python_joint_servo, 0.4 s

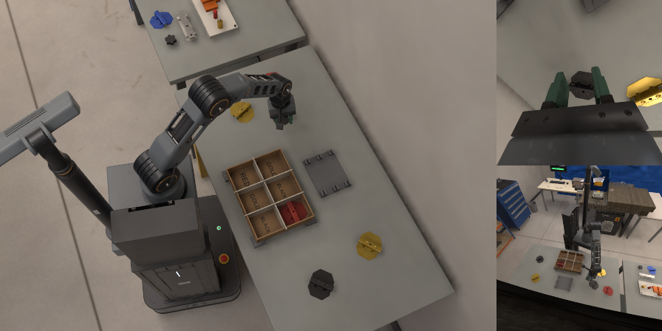R joints 62 39 94 -18 47 -47, 256 -466 86, -19 -14 -97, 4 99 -15, 40. Torso joints 533. Base. Camera -542 -162 1613, 38 -8 -92, -18 -98 2
arm.servo_j([1.088, 0.676, 1.632, -0.316, 0.824, -0.815])
arm.gripper.move(0.040)
torso.move(0.533)
base.move(0.000, 0.000, 0.000)

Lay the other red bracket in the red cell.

arm.servo_j([0.913, 0.746, 1.535, -0.529, 0.731, -1.195])
